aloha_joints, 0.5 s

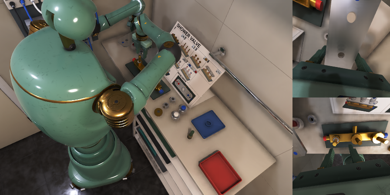R joints 102 -4 -104 71 -109 93 -134, 485 75 952, 1 0 -100, 0 -100 0, 45. L joints 66 18 -34 58 88 -133 -113, 615 251 908, 0 0 -100, 0 100 0, 84. Torso joints 323. Base. Camera -110 -510 1762, 42 36 -84, 71 -70 6
[1.153, 0.306, -0.599, 1.015, 1.532, -2.315, -1.980, 0.76, 1.775, -0.078, -1.817, 1.234, -1.906, 1.617, -2.336, 0.41, 0.323, 0.000, 0.000, 0.000]

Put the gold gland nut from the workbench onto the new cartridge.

[1.153, 0.307, -0.599, 1.018, 1.534, -2.320, -1.976, 0.67, 1.815, 0.238, -1.842, 1.700, -1.957, 1.568, -2.168, 0.46, 0.323, 0.000, 0.000, 0.000]
